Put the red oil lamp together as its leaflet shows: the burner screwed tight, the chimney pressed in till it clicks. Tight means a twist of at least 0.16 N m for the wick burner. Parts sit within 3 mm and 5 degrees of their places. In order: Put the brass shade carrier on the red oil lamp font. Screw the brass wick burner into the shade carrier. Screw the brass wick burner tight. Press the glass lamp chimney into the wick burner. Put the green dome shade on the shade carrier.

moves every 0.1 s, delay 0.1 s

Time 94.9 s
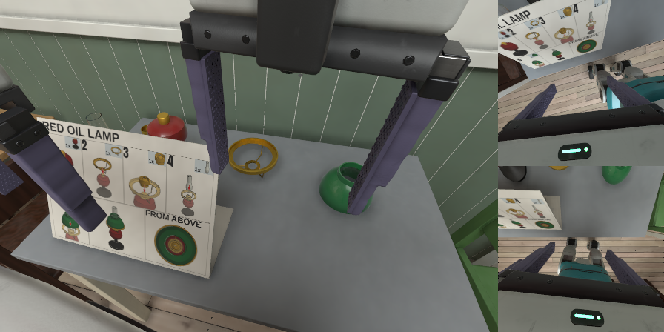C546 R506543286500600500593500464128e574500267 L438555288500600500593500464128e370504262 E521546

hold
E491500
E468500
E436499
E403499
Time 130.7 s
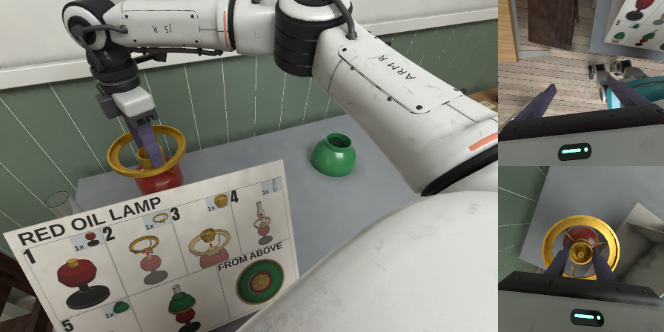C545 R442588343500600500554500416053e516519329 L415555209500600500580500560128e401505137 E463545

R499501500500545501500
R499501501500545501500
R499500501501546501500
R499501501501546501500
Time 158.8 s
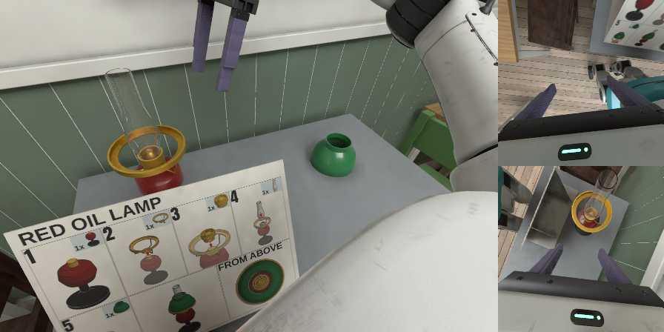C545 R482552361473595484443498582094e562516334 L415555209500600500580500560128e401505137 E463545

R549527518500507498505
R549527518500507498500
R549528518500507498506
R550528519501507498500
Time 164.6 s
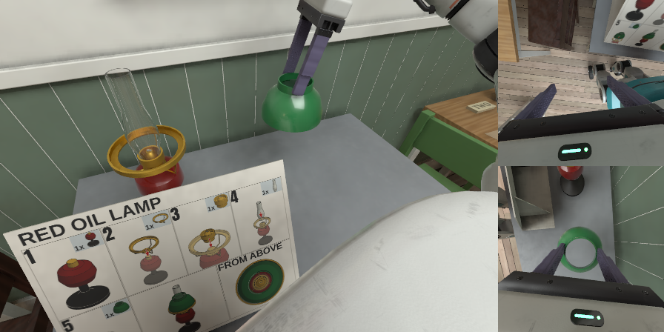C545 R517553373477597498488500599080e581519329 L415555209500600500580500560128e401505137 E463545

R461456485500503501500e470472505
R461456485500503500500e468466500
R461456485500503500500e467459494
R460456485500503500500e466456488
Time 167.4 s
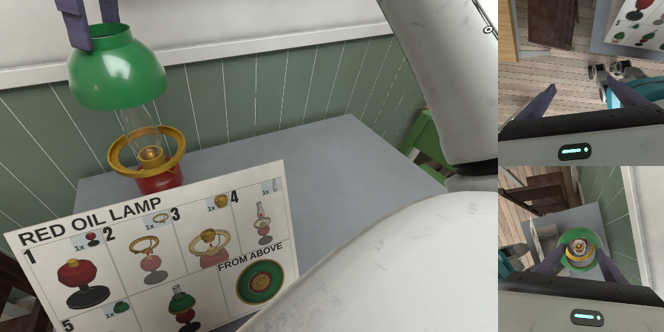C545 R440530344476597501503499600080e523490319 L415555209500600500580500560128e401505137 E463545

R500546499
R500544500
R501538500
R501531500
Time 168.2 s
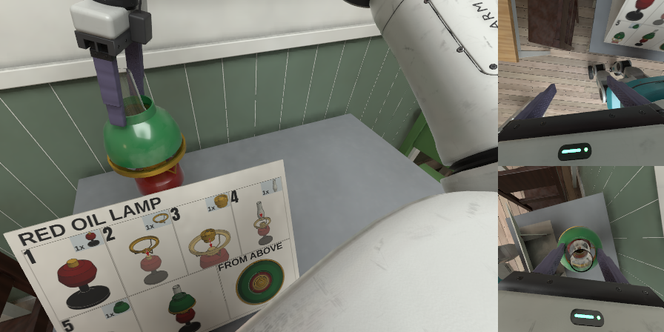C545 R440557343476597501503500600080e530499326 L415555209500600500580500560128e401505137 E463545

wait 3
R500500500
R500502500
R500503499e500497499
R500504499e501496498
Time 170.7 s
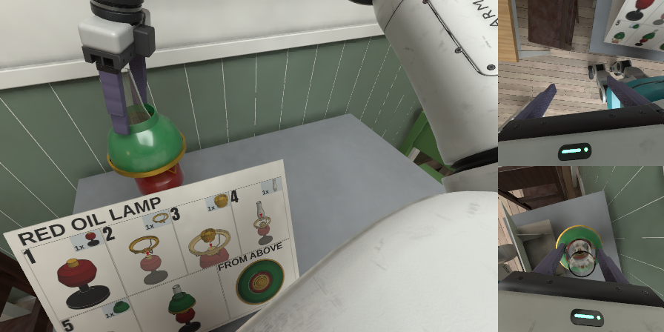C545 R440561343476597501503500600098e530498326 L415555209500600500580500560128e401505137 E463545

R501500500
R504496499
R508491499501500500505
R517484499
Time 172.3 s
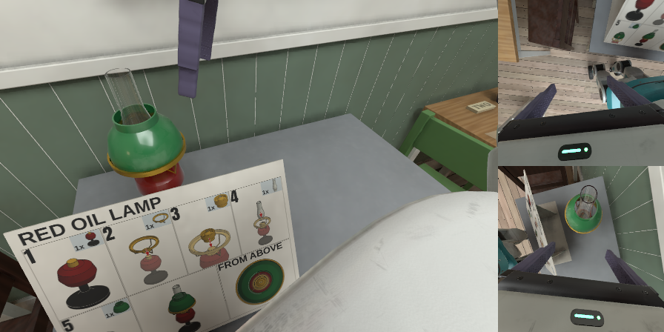C545 R475538342476597502503499600127e562493324 L415555209500600500580500560128e401505137 E463545

hold
hold
hold
hold
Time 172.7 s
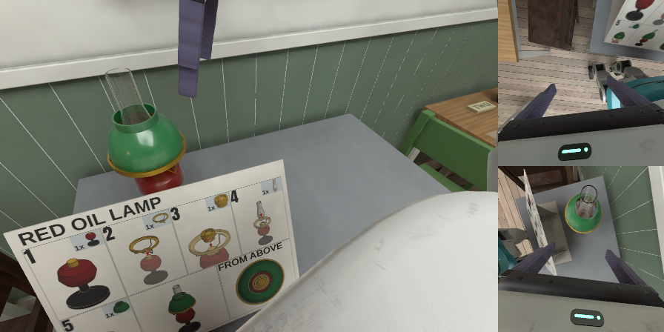C545 R475538342476597502503499600127e562493324 L415555209500600500580500560128e401505137 E463545

hold
hold
hold
hold
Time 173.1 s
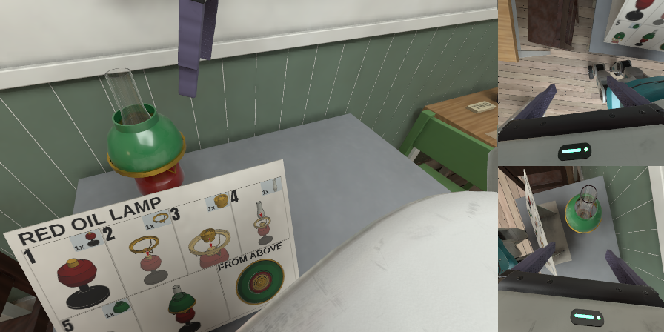C545 R475538342476597502503499600127e562493324 L415555209500600500580500560128e401505137 E463545

done
